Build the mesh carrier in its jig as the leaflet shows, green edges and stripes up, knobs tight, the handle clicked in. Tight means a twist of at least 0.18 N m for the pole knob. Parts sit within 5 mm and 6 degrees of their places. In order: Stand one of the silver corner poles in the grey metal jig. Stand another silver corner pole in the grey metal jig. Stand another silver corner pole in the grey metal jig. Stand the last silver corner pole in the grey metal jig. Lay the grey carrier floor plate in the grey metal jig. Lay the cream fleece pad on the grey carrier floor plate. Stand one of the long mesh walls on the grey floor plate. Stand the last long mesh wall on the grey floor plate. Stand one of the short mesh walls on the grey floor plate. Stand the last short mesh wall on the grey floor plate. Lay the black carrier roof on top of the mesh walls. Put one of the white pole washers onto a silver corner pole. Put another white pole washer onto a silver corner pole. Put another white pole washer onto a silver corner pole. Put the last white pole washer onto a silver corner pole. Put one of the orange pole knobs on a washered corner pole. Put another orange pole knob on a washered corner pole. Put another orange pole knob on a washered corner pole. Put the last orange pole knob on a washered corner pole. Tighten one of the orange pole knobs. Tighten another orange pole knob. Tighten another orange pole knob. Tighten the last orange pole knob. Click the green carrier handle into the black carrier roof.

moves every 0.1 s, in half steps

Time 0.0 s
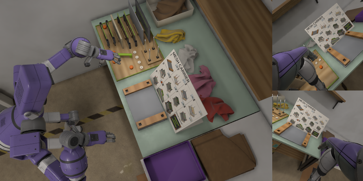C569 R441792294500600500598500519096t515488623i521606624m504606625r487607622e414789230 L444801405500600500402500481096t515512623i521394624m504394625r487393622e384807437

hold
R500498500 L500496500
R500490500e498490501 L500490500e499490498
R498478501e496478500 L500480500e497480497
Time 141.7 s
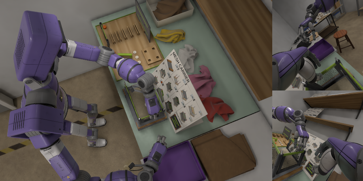C569 R512796290510584554554450567034t515523624i524571625m506571625r490540566e424765240 L505806331503600492468509594024t515472624i523434625m506434625r490458560e442773404

L479428546490494507500r500501505
L464452574482492510500i501499500r500501504
L455482593480490513500r500501504
L450498600478488514500r500501502
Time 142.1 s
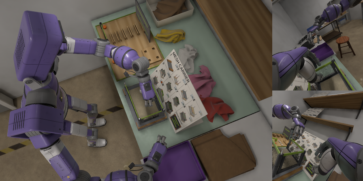C569 R512796290510584554554450567034t515523624i524571625m506571625r490540566e424765240 L497797348497598479460518590026t515473625i524433625m506433625r490459565e436775418

L450498600478488514500
L450500602478490514500
L450500602478490514500
L448500601476488515500
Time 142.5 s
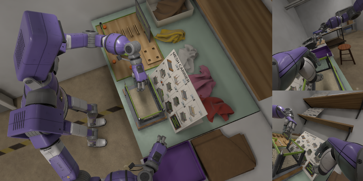C569 R512796290510584554555450567034t515523624i524571625m506571625r490540566e424765240 L485796369490592462450528582026t515473625i524433625m506433625r490460566e418778435

L444500598478486514500
L445502600482484514500
L447506599486482513500
L447508599490478511500
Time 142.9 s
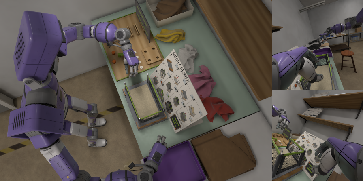C569 R512796290510584554555450567034t515523624i524571625m506571625r490540566e424765240 L473796390488585449437533571026t515473625i524433625m506433625r490460566e399777448

L446510602496474511500
L447514599502472510500
L447518599507468510500
L449520598514464512500
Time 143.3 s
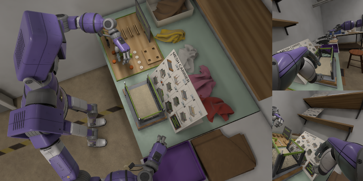C569 R512796290510584554554450567034t515523624i524571625m506571625r490540566e424765240 L462799412494586449421527555026t515473625i524433625m506433625r490460566e377768457

L448520597518462512500
L448522597522460510500
L449524598524458509500
L449522598522458510500
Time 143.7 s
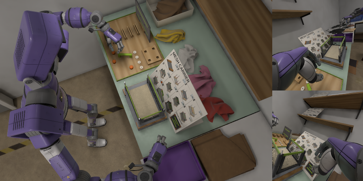C569 R512796290510584554554450567034t515523624i524571625m506571625r490540566e424765240 L451804433501593463406514531026t515473625i524433625m506433625r490460566e357761457

L449522598522458510500
L449522594524458509500
L449524594524458509500
L451522593524458509500
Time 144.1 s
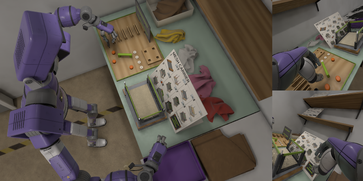C569 R512796290510584554554450567034t515523624i524571625m506571625r490540566e424765240 L440808454504598479400505502026t515473625i524433625m506433625r490460566e344759451

L450522596524456509500
L450524596524456509500
L451524593522458510500
L461520576518468507500
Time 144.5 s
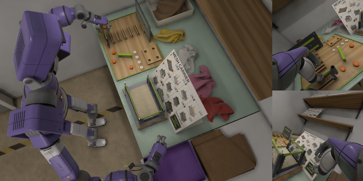C569 R512796290510584554554450567034t515523624i524571625m506571625r490540566e424765240 L430813475501600496404500472026t515473625i524433625m506433625r490460566e337759445

L473516553513476505500
L486510528508486503500
hold
hold
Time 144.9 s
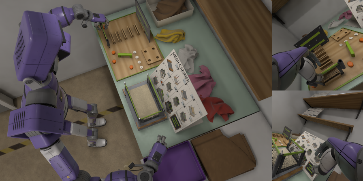C569 R512796290510584554554450567034t515523624i524571625m506571625r490540566e424765240 L427814480500600501407500464026t515473625i524433625m506433625r490460566e336761443

L500500500
L500504500t500496500i500503500m500503500
L502520499t500495499i499502499m500502499
L503538497t501481495i499509498m500509497r500500498
L505540496499500498500t500498500i500503500m500503500r500500501
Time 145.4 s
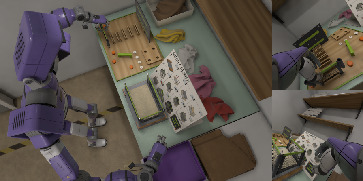C569 R512796290510584554555450567034t515523624i524571625m506571625r490540566e424765240 L427819480500600501407500464016t515467623i523436624m506436624r490460566e337762443

L505534496t501490497i500505499m500505499r500500499
L503520497t499507502i500498501m500498501r500500501
L501508497t499501502i500502501m500503501
L500502500
